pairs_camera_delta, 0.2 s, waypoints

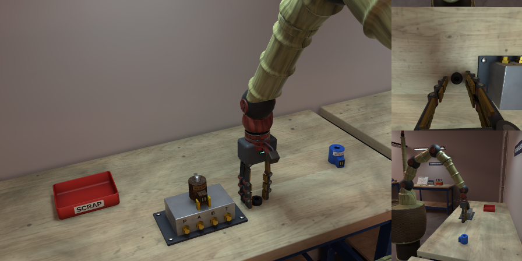R 165 177 1149, 5 89 46, -91 23 -34, 47. Camera 720, -5 -89 -46

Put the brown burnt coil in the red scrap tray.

position x=-2 y=-13 z=-6 rotation rx=+0.9 ry=-0.2 rz=+0.3 grip=+27
